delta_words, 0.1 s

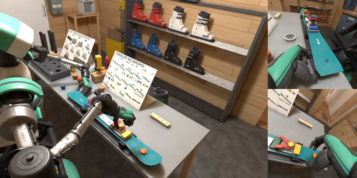R -19 640 648, 1 100 1, 86 -1 51, 41, tips 15 19 124, 24 74 126, 6 75 125, -10 41 66, -21 39 59. L -355 803 1109, -45 73 -51, -76 -1 66, 34, tips 15 -13 124, 15 -78 125, 6 -44 70, -10 -40 62, -21 -40 56. Base. Camera 817, 3 55 83, 100 -5 0

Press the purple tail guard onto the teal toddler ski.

R right 0 open 1t500500500m500500500r500500499l500500500 L right 7 up 1 away 7 tipaway 0 close 14t501484498i501515498m500500497r500500497l500500499 B500500500
